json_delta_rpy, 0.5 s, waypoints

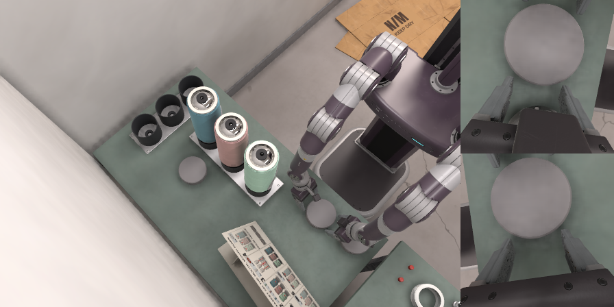R 449 -70 33, 0 42 -91, 100 0 0, 72. L 450 73 33, 0 -42 -91, -100 -1 0, 72. Base. Camera 888 3 1574, -22 -27 -94, -71 70 -4

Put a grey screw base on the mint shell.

{"right": {"position": {"x": -0.2, "y": 3.0, "z": -15.7}, "rotation": {"roll": 0.3, "pitch": 0.2, "yaw": 0.3}}, "left": {"position": {"x": 0.2, "y": -2.0, "z": -15.2}, "rotation": {"roll": 0.0, "pitch": -0.2, "yaw": 0.4}}, "base": {"forward": 0.0, "left": 0.3, "turn_left": 0.0}}
